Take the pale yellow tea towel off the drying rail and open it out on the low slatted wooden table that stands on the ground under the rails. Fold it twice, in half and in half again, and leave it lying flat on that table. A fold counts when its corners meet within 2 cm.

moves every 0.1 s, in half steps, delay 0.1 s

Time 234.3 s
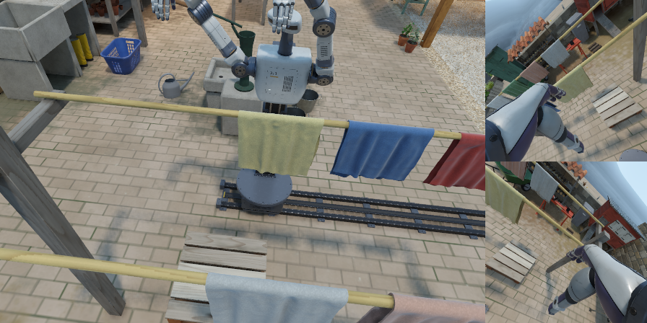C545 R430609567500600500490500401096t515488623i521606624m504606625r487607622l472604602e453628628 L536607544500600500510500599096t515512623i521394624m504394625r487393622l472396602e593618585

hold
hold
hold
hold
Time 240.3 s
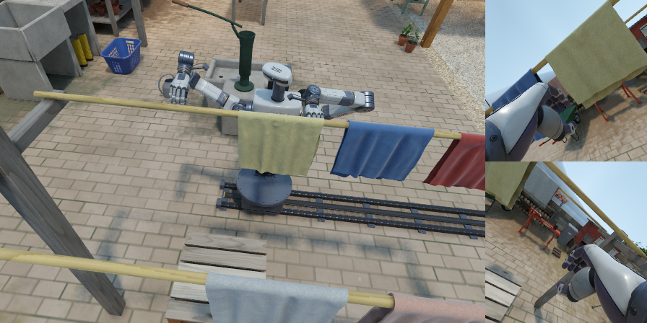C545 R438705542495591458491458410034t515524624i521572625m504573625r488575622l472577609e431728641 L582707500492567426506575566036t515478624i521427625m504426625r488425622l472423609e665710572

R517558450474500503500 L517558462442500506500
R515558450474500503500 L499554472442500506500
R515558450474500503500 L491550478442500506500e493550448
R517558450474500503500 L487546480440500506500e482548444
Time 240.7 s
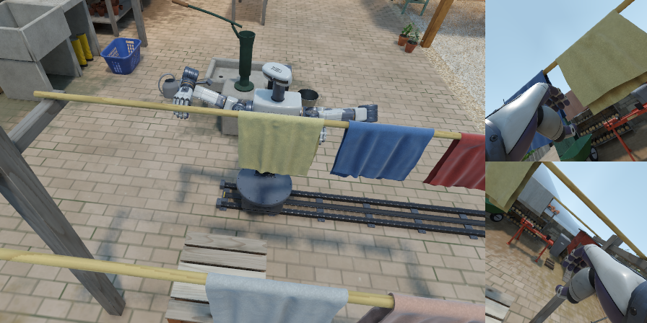C545 R441715532494582443491443418039t515520624i521574625m504574625r488575622l472577609e425742638 L586717492490535407503594535040t515481624i521426625m504426625r488425622l472423609e673723565

R517556450474500503500 L484542484442500506500e472546441
R517556450474498503500 L484542486442500506500e464550437
R517558448474498503500 L482542487442500506500e454548435
R517560448472500503500 L480542485440500506500
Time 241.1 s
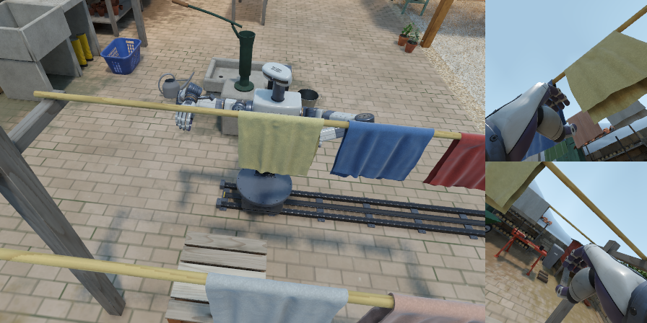C545 R444725522493571430493430429039t515520624i521574625m504574625r488575622l472577609e421758632 L583724489490498401500600498040t515481624i521426625m504426625r488425622l472423609e669732555

R517560448472500503500 L480540485440500508500e448568435
R517556450474500503500 L480540485442500508500e454586441
R517556448474500503500e511584466 L482540485442500508500e456598447
R517552454476500503500 L484538484446500506500e457588457
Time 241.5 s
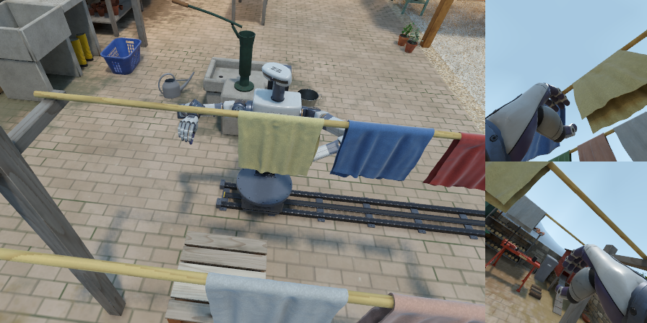C545 R447735512492558419494419442039t515520624i521574625m504574625r488575622l472577609e420775625 L579731487491461408496592461040t515481624i521426625m504426625r488425622l472423609e660744543

R511534468484500502500 L490526488464500503500e471558475
hold
hold
R500498504
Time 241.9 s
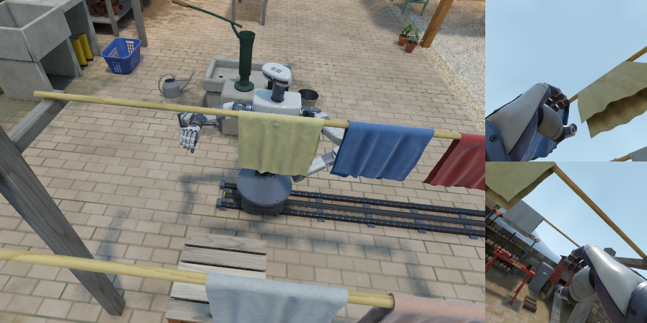C545 R449741506491550414495413450039t515520624i521574625m504574625r488575622l472577609e422786620 L577734485491443419494582443040t515481624i521426625m504426625r488425622l472423609e654757537

hold
hold
R500502500
R500502500 L500500500
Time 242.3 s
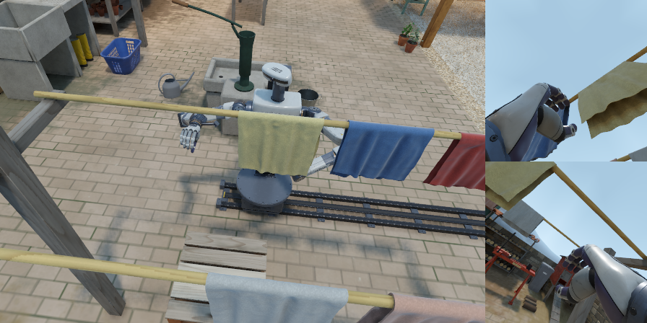C545 R449741506491550414495414450039t515520624i521574625m504574625r488575622l472577609e422786620 L577734485491443418494582443040t515481624i521426625m504426625r488425622l472423609e654756537

hold
hold
hold
hold
Re504510492
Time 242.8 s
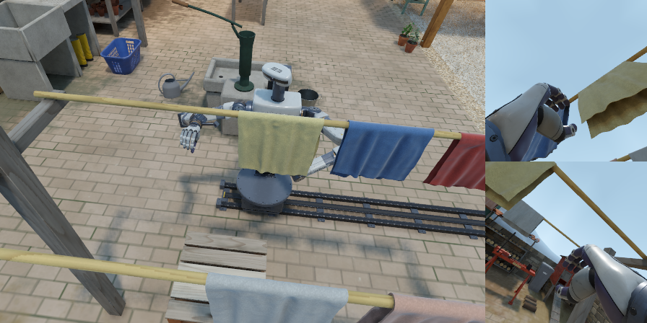C545 R449741506491550414495414450039t515520624i521574625m504574625r488575622l472577609e423786620 L577734485491443418494582443040t515481624i521426625m504426625r488425622l472423609e654757537

Re511534476
Re523562455
Re534576439
Re542578431
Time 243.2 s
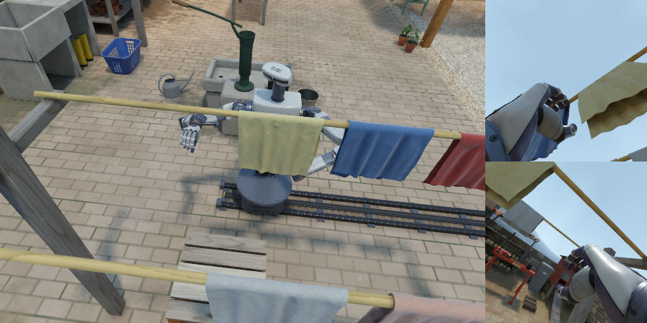C545 R449741506491550414495414450039t515520624i521574625m504574625r488575622l472577609e424792616 L577734485491443418494582443040t515481624i521426625m504426625r488425622l472423609e654756537

Re548572429
R500500500e554568424
Re560560420
Re564554420
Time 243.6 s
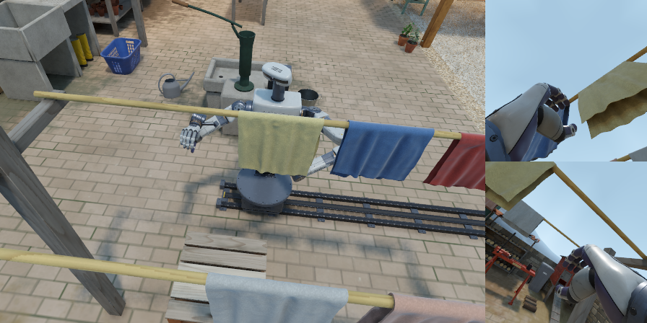C545 R449741506491550414495413450039t515520624i521574625m504574625r488575622l472577609e433806602 L577734485492443418494582443040t515481624i521426625m504426625r488425622l472423609e654756537

Re572546418
Re576538418
Re582530416
Re584522418
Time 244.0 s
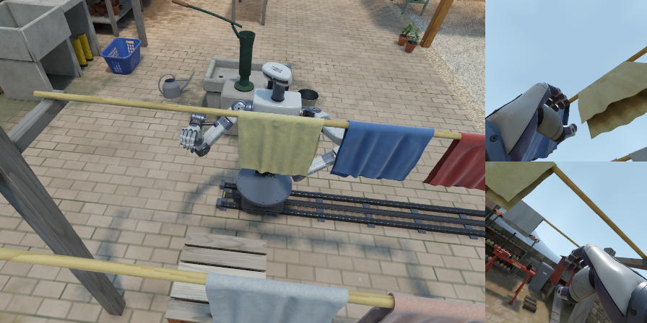C545 R449741506491550414495413450039t515520624i521574625m504574625r488575622l472577609e446815587 L577734485492443418494582443040t515481624i521426625m504426625r488425622l472423609e654756537

Re586512420
Re588502421
Re588494423
Re590484427
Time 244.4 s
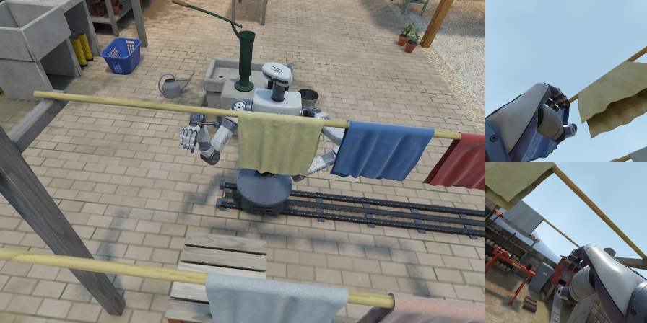C545 R449741506491550414495413450039t515520624i521574625m504574625r488575622l472577609e463818572 L577734485492443418494582443040t515481624i521426625m504426625r488425622l472423609e654756537

R518500495492500500500e587498450
R558498488474500503500e572540500
R594496481456502505500e559580548
R613494477444502506500e552594577
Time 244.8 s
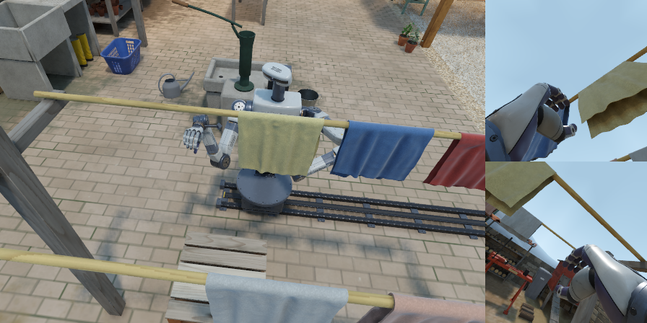C545 R455740505491541409496409459039t515520624i521574625m504574625r488575622l472577609e479819563 L577734485492443418494582443040t515481624i521426625m504426625r488425622l472423609e654756537

R619494475440500506500e550586581
R621496475440498508500e558570570
R621496475440498508500e576554554
R619496475442498506500
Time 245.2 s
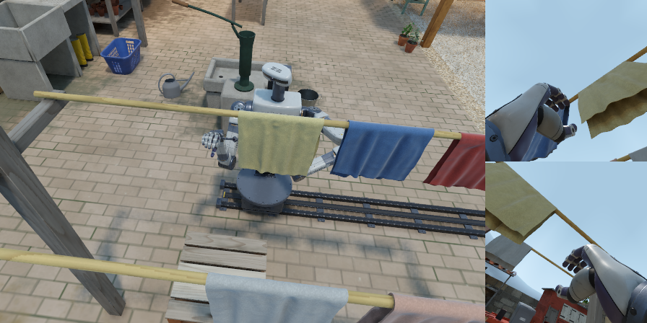C545 R477738500489505401500400495040t515520624i521574625m504574625r488575622l472577609e489834576 L577734485492443418494582443040t515481624i521426625m504426625r488425622l472423609e654757537

R619496473442498506500
R621496471440498508500
R619496469440500508500
R617496469442500508500e511484474
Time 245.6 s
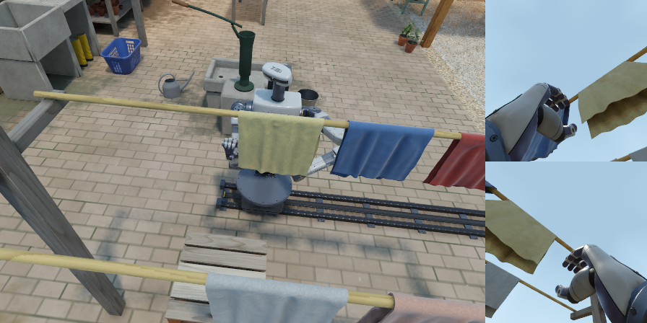C545 R499735495490467406504406533040t515520624i521574625m504574625r488575622l472577609e503839581 L577734485492443418494582443040t515481624i521426625m504426625r488425622l472423609e654756537

R603494473450498505500e493476462
R562496484470498503500e483480470
hold
hold
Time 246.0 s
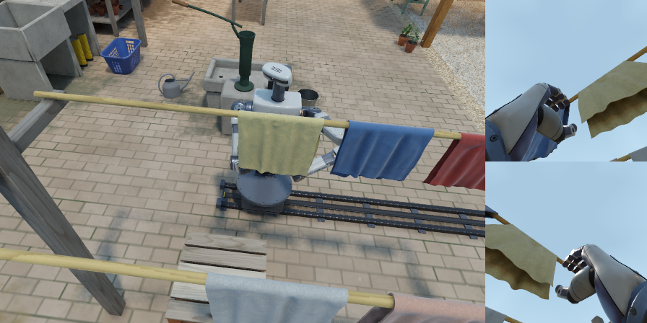C545 R515734491491443419506418557040t515520624i521574625m504574625r488575622l472577609e505836576 L578734485492443418494582443040t515481624i521426625m504426625r488425622l472423609e654756537

hold
hold
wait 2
R500498502
hold
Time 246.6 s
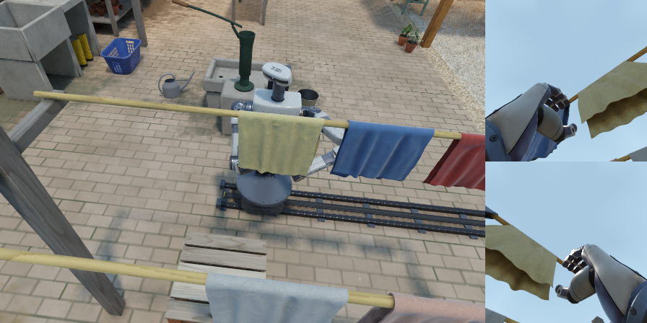C545 R515733492491443419506418557040t515520624i521574625m504574625r488575622l472577609e504836576 L577734485491443418494582443040t515481624i521426625m504426625r488425622l472423609e654756537

hold
hold
R495490480e487486480 L497486476e498514498
R491480458e477472463 L495472454e492516494
R488474442 L492464436
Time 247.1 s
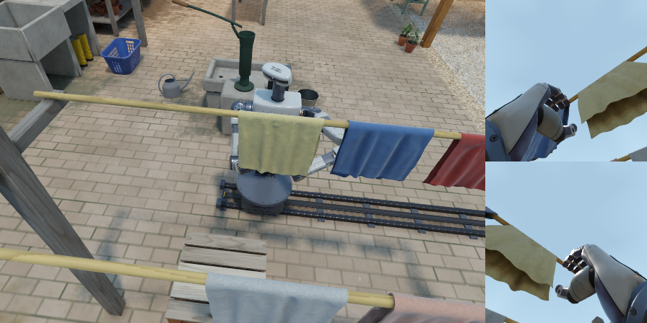C545 R515733491491443418506418557040t515520624i521574625m504574625r488575622l472577609e504835575 L577733484491443418494582443040t515481624i521426625m504426625r488425622l472423609e654757537

R488476440 L490464436
R488472446 L492460440
R489466450 L492456444
R491458456 L495450452e476478493
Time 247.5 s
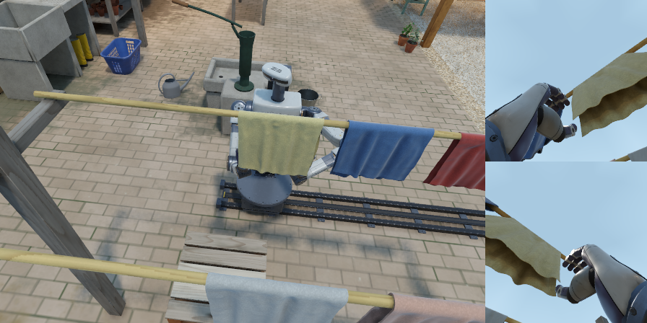C545 R513728480491443419506418557040t515520624i521574625m504574625r488575622l472577609e500828566 L576726472492443419494582443040t515481624i521426625m504426625r488425622l472423609e650758535

R495452464500500500500 L495446462e480470497
R497448474 L497444476
R500450484 L500450484
R500458488 L500458488
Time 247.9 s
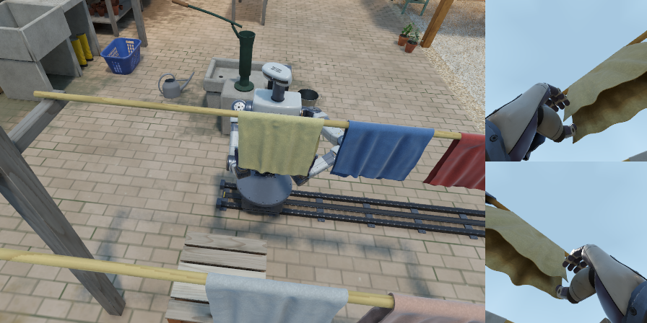C545 R512719473491442419506418557040t515520624i521574625m504574625r488575622l472577609e500820559 L575716464491443419494582443040t515481624i521426625m504426625r488425622l472423609e646753534

R500468492 L500470492
R498482494 L498482496
R498492498 L500492498
hold
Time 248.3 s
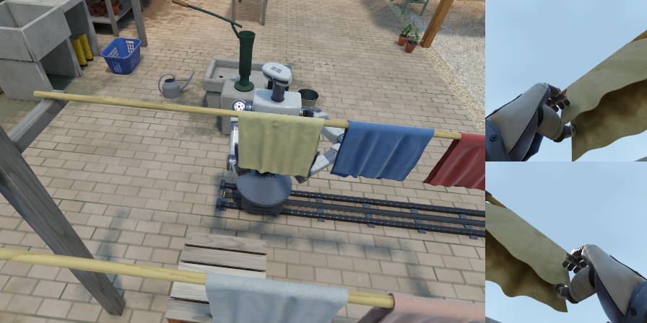C545 R512713471491442419506418557040t515520624i521574625m504574625r488575622l472577609e501815555 L575710462491443418494582443040t515481624i521426625m504426625r488425622l472423609e645751534

hold
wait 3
L500500502
hold
hold
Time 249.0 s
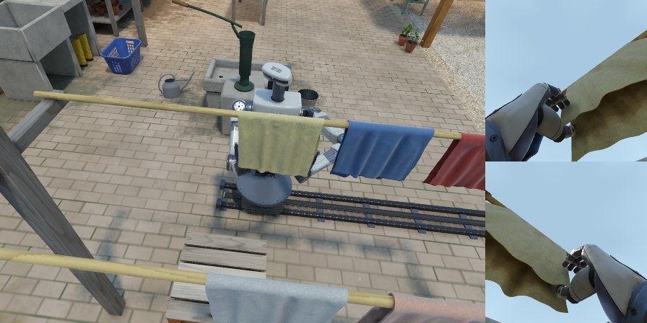C545 R512712471491443419506418557040t515520624i521574625m504574625r488575622l472577609e501815555 L575710462491443418494582443040t515481624i521426625m504426625r488425622l472423609e645751534

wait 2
Rt500505500i500496500m500496500r500495500l500495500 Lt500495500i500504500m500504500r500505500l500505500
hold
Rt500505500i500496500m500496500r500495500l500495500 Lt500495500i500504500m500504500r500505500l500505500
Rt500504500i500496500m500496500r500495500l500495500 Lt500496500i500504500m500504500r500505500l500505500
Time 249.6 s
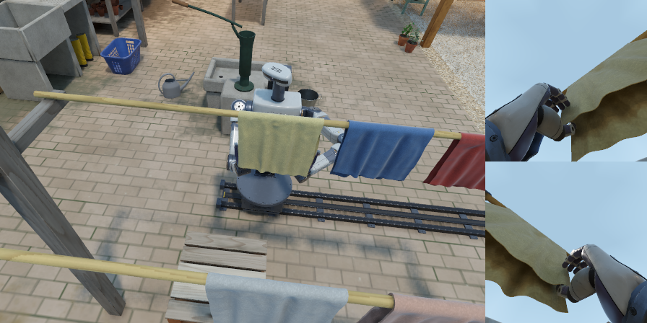C545 R512712471491443419506418557033t515523624i521571625m504571625r488571622l472573609e501815555 L575710463491443418494582443034t515477624i521429625m504429625r488429622l472427609e645751534

Rt500504500m500496500r500495500l500495500 Lt500496500i500504500m500504500r500505500l500505500
Rt500504500i500496500m500496500r500495500l500495500 Lt500496500i500504500m500504500r500505500l500505500
Rt500504500i500496500m500496500r500495500l500495500 Lt500496500i500504500m500504500r500505500l500505500
Rt500504500i500496500m500496500r500495500l500495500 Lt500496500i500504500m500504500r500505500l500505500
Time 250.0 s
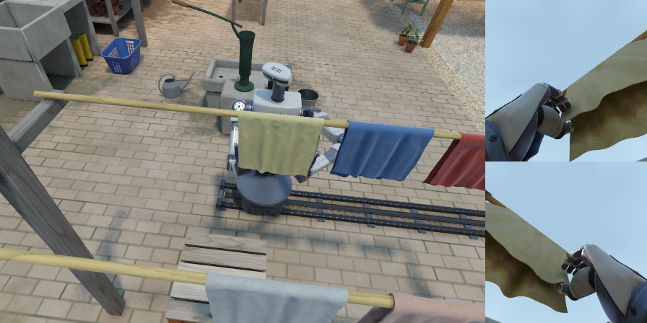C545 R512712471491443419506418557025t515527624i521568625m504567625r488566622l472568609e501815555 L575710463491443418494582443025t515473624i521433625m504433625r488434622l472432609e645751534

Rt500504500i500496500m500496500r500494500l500495500 Lt500496500i500504500m500504500r500505500l500505500
Rt500504500i500496500m500496500r500494500l500495500 Lt500495500i500504500m500504500r500505500l500505500
Rt500504500i500496500m500496500r500494500l500495500 Lt500495500i500504500m500504500r500505500l500505500
Rt500504500i500496500m500496500r500494500l500495500 Lt500495500i500504500m500504500r500505500l500505500
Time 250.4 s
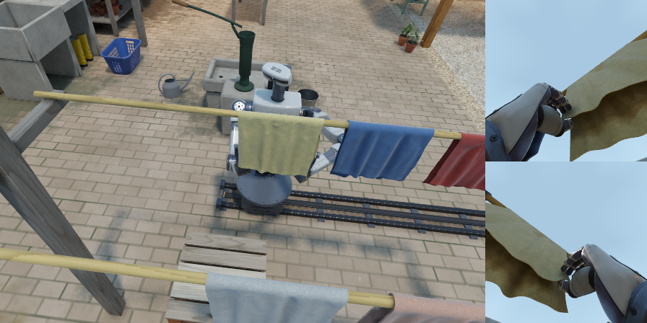C545 R512712471491443419506418557014t515533624i521562625m504561625r488558622l472561609e501815555 L575710463491443418494582443014t515467624i521438625m504439625r488441622l472439609e645751534

Rt500505500i500496500m500496500r500494500l500495500 Lt500495500i500504500m500505500r500506500l501505500
Rt500505500i500496500m500495500r500494500l501494500 Lt500495500i500504500m500505500r500506500l501506500
Rt500505500i500496500m500495500r500495499l501494500 Lt500495500i500504500m500505500r500506500l500506500
Rt500505500i500496500m500495500l500495500 Lt500495500i500505500m500505500r500505500l500505500
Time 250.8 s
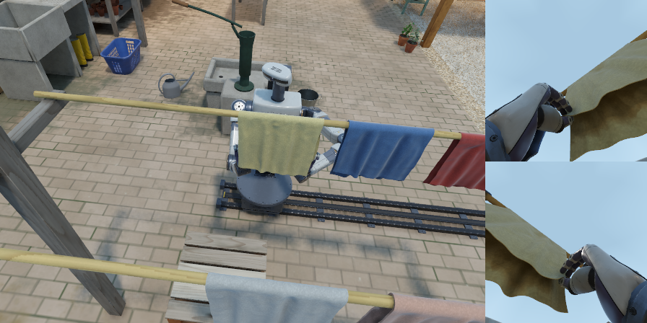C545 R512712471491443419506418557003t515538625i521557625m504556625r487550622l472554609e501815555 L575710463491443418494582443002t515461625i521443625m504444625r488448622l472446609e645751534

Rt500505500i500495500m500495500r500498500 Lt500494500i500505500m500505500
Rt500506500i500495500m500495500 Li500506500m500505500
Ri500494499m500495500 Lt500493499i500507499m500506500
Rt500506498m500498499 Lt500493497i500505498m500503498
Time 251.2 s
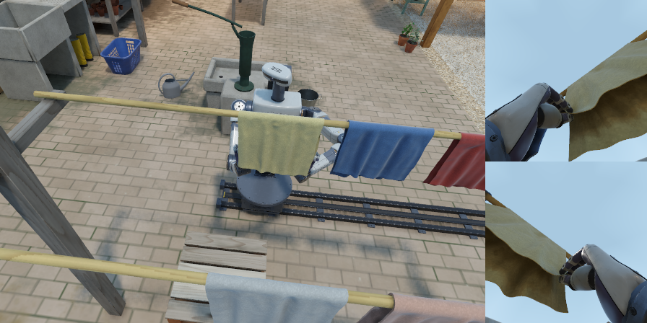C545 R512712471491443419506418557000t515541626i521554626m504551626r487547622l472549609e501815555 L575710463491443418494582443000t515459626i521446627m504449626r487453622l472451609e645751534

Rt502524491i498485494m501492496 Lt502473490i498515494m501509495
Rt504539481i497477490m501488494 Lt505459480i497522490m501512493
Rt506547474i497473487m501486493 Lt506452474i497527487m501515492
Rm500486492
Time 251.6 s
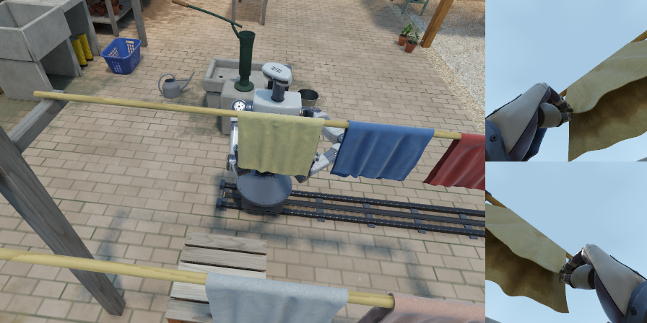C545 R512712471491443419506418557000t515542626i521553626m505549626r487547622l472549609e501815555 L575710463491443418494582443000t515458626i521447626m505450626r488453622l472451609e645751534

Rt506546474
hold
Lt506455474
hold
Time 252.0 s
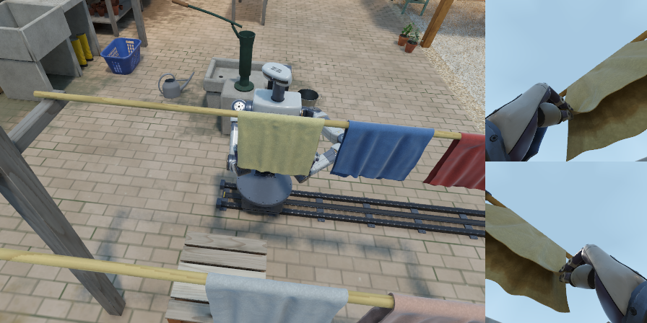C545 R512712471491443419506418557000t515543625i522552626m505549626r487547622l472549609e501815555 L575710463491443418494582443000t516456625i522447626m505450627r488453622l472451609e645751534

hold
Re514502500
Re530502501
Re540502501
Re542502501
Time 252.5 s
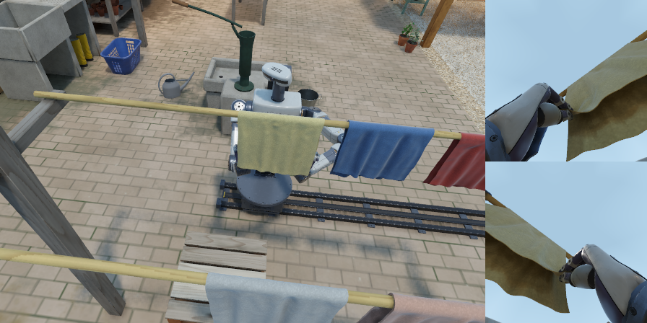C545 R511712471491443419506418557000t515543625i522552626m505549626r487547622l472549609e503815555 L575710463492443418494582443000t516456625i522447626m505450627r488453622l472451609e645751534

Re542502501
Re544498501
R500500504502498500500e538500505 L500498506502500500500
R503496526514492500500e518516515 L503496528512500498500
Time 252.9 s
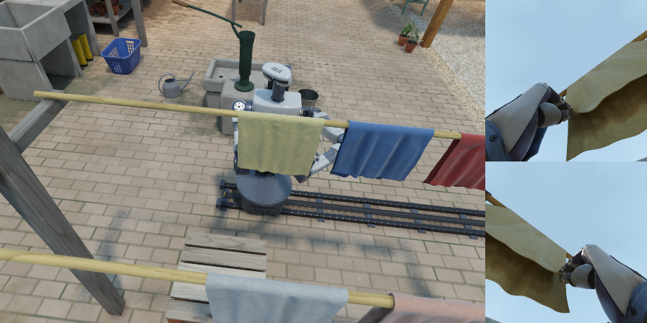C545 R512712471491443419506418557000t515543625i522552626m505549626r487547622l472549609e511816555 L575710463492443418494582443000t516456625i522447626m505450627r488453622l472451609e645751534

R503490548526486499500 L508494554524500497500
R504486566532482499500 L508492570532500497500e565476534
R504486568534480499500 L508492574534500497500e557474534
R504490562534478501500 L506492566534500495500e551474535
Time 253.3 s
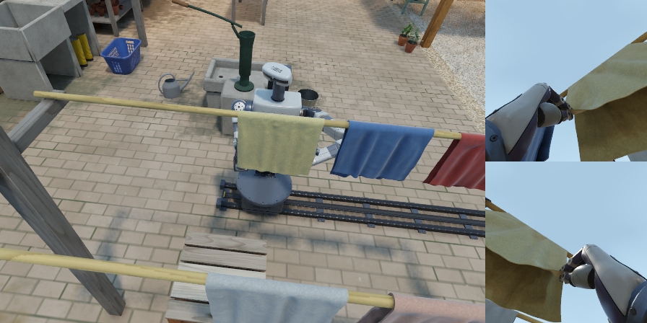C545 R512711479499456410501410544000t515543625i522552626m505549626r487547622l472549609e510820559 L576709472491456411495590456000t516456625i522447627m505450627r488453622l472451609e653748538

R504490558534482501500e420502504 L508494560534500495500e545476533
R505490552536492499500e438490496 L508492556536500497500
R505488550538502499500e460476487 L505492552536500497500
R507488544538508499500e467464477 L505492546538500495500
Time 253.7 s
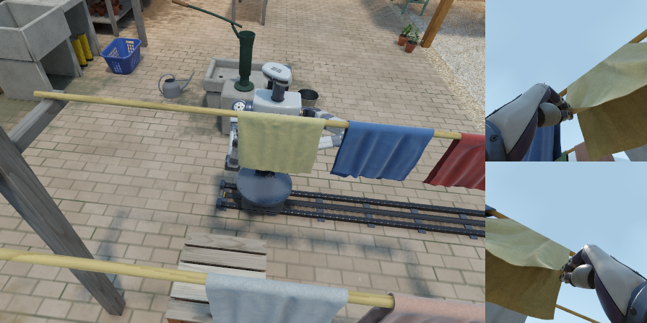C545 R513710490508478403498402522000t515544625i522552626m505549626r487547622l472549609e498821560 L577709483490478403497598478000t516456625i522447627m505450627r488453622l472451609e662743544

R507490540538512501500e465452471 L505492540538500495500
R505490538538514499500e463438463 L505492538538500495500
R505490538538514499500e463426459 L503494538538500497500
R505490538540512499500e465414457 L503494538538500495500
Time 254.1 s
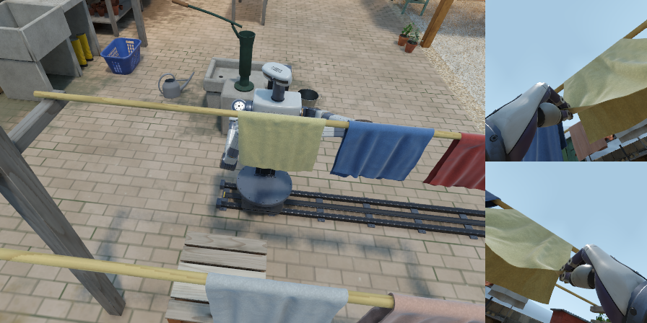C545 R514709497500502400498400498000t515544625i522553626m505550626r487547622l472549609e491813555 L578708491490502401500600502000t516456625i522447627m505450627r488453622l472451609e666737549

R505490536540512501500e469402459 L503492536538500495500
R507490536540512501500e473396461 L505492536538500495500
R505492534536512501500e477398469 L505494532536500497500
R503496522524508499500e489430480 L503496522524500497500
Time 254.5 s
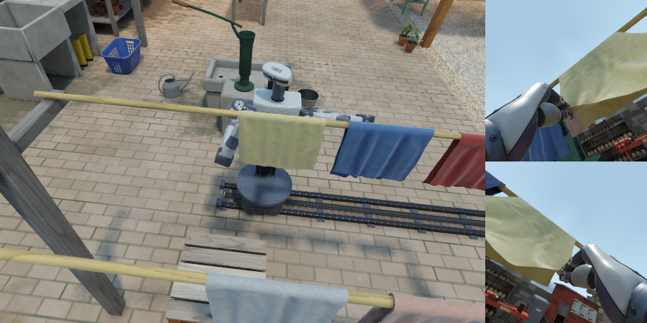C545 R515708503494524403498403476000t516545625i522553627m505550627r487547622l472549609e485796547 L578708497490524403503597524000t516455625i522447627m505450627r488453622l472451609e667731554

R500498508512504500500e494466492
R500502498
hold
hold
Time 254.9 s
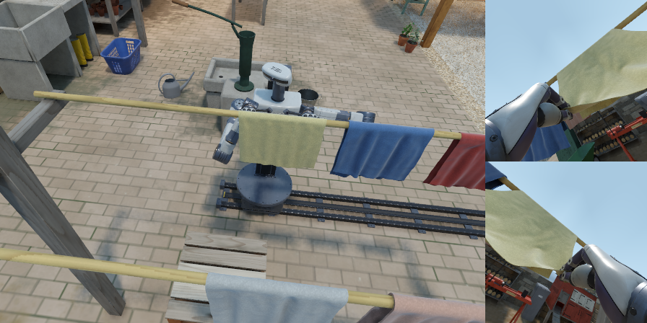C545 R515708506490534407496406466000t516545625i522553627m505550627r487547622l472549609e484787545 L579708500490534406504594534000t516455625i522447627m505450627r488453622l472451609e667728556

R500500502
hold
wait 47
R500502500 L500504500
R500508500e502510500 L500510500e500510500
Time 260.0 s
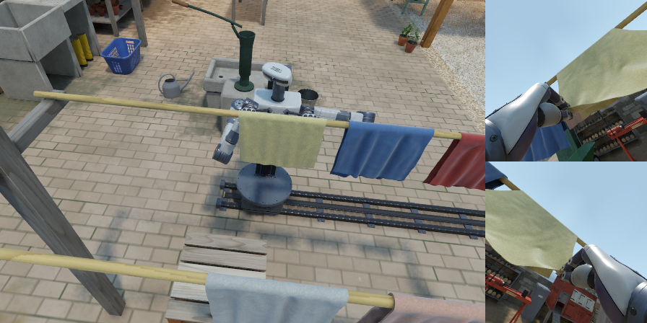C545 R515708506490534407497406466000t516545625i522553627m505550627r487547622l472549609e484787545 L579708500490534406504594533000t516455625i522446627m505450627r488453622l472451609e667728556

R500518500e502518500 L500518500e500518500
R500526500e502526498 L500526500e500528500
R500532500e500530500 L500530500e500532500
R500538500e500538500 L500538500e500540500
